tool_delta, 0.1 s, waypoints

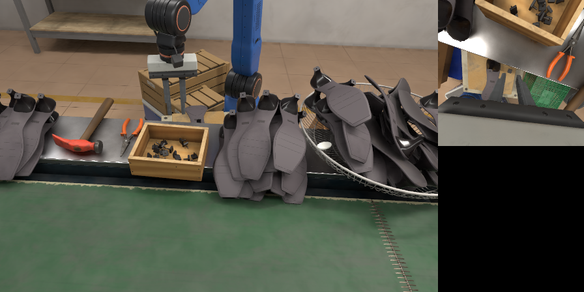R -115 509 742, 0 100 0, -99 0 -15, 29. Camera 633, 2 66 75, 100 -3 0

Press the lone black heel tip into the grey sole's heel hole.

R499500506500500500500
